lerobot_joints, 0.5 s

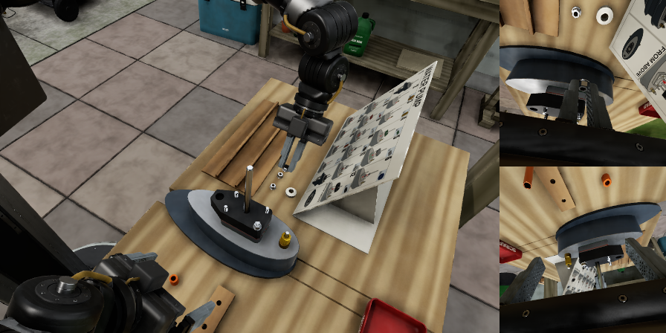R joints 87 27 -97 119 -48 -16 102, 469 -9 992, 17 56 -81, -96 29 0, 110. L joints 86 47 -100 77 -67 27 23, 558 321 944, -8 -47 -88, 98 -18 0, 12. Torso joints 791. Base. Camera 602 -128 1468, -18 61 -77, 94 34 5
{"right_j1.pos": 86.9, "right_j2.pos": 26.6, "right_j3.pos": -97.5, "right_j4.pos": 118.7, "right_j5.pos": -48.0, "right_j6.pos": -16.4, "right_j7.pos": 101.5, "right_grip.pos": 100, "left_j1.pos": 86.4, "left_j2.pos": 46.5, "left_j3.pos": -99.5, "left_j4.pos": 76.8, "left_j5.pos": -67.0, "left_j6.pos": 26.8, "left_j7.pos": 22.8, "left_grip.pos": 11, "t1.pos": 790.7, "forward.pos": 0.0, "left.pos": 0.0, "turn_left.pos": 0.0}

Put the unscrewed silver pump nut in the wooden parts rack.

{"right_j1.pos": 86.9, "right_j2.pos": 26.6, "right_j3.pos": -97.5, "right_j4.pos": 118.6, "right_j5.pos": -48.0, "right_j6.pos": -16.4, "right_j7.pos": 101.5, "right_grip.pos": 100, "left_j1.pos": 84.1, "left_j2.pos": 46.7, "left_j3.pos": -106.1, "left_j4.pos": 61.0, "left_j5.pos": -66.8, "left_j6.pos": 34.1, "left_j7.pos": 6.9, "left_grip.pos": 0, "t1.pos": 790.7, "forward.pos": 0.0, "left.pos": 0.0, "turn_left.pos": 0.0}
